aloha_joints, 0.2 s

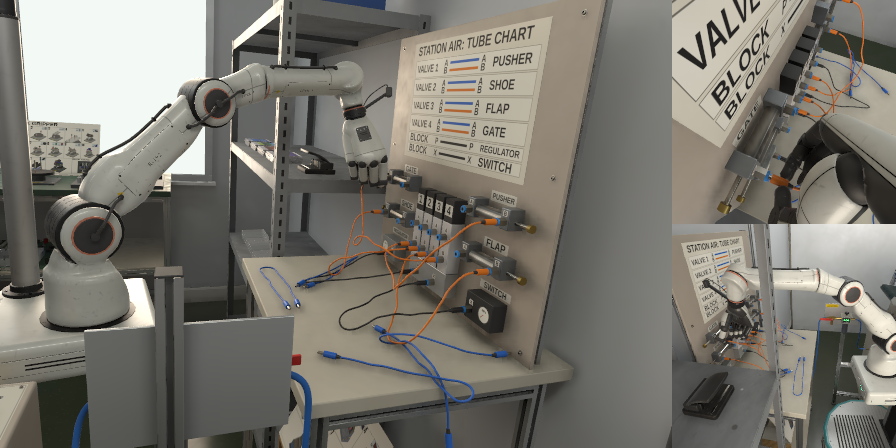R joints -14 39 45 -47 102 91, 805 139 1114, 41 40 -82, -12 -87 -48, 0, tips 24 52 155, 26 82 158, 9 61 105, -14 57 94, -30 55 84. Torso joints 463. Base. Camera 74 -988 1311, 46 85 -24, 88 -46 8
[-0.245, 0.673, 0.794, -0.819, 1.775, 1.592, 0.00, 0.024, 0.052, 0.155, 0.026, 0.082, 0.158, 0.009, 0.061, 0.105, -0.014, 0.057, 0.094, -0.030, 0.055, 0.084, 0.463, 0.000, 0.000, 0.000]

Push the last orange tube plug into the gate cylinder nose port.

[-0.245, 0.673, 0.794, -0.819, 1.775, 1.592, 0.00, 0.025, 0.056, 0.152, 0.027, 0.077, 0.155, 0.009, 0.061, 0.103, -0.014, 0.057, 0.091, -0.030, 0.056, 0.082, 0.463, 0.000, 0.000, 0.000]
